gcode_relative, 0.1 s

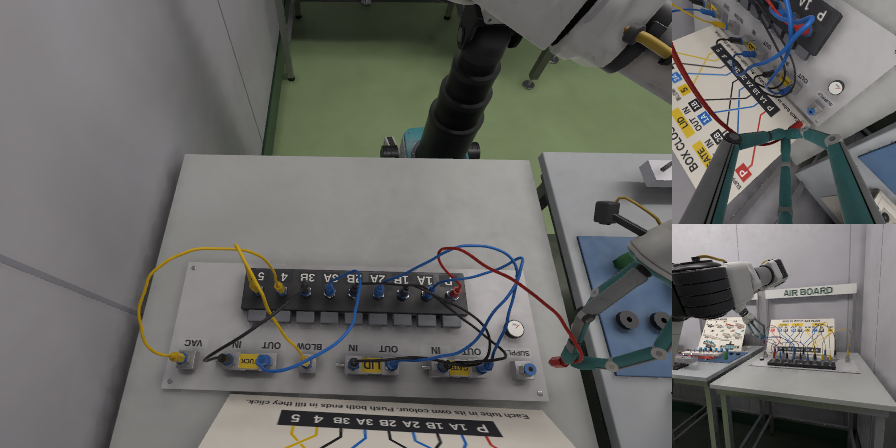R 724 -82 159, 49 -39 -78, 4 91 -42, 0, tips 0 -4 200, 3 4 200, -4 5 200. Base. Camera 762 -381 654, -43 0 -90, 3 100 -1

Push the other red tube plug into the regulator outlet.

G91 G1 X0.0 Y-1.1 Z-6.2 A0.0 B0.0 C0.0 S6.5
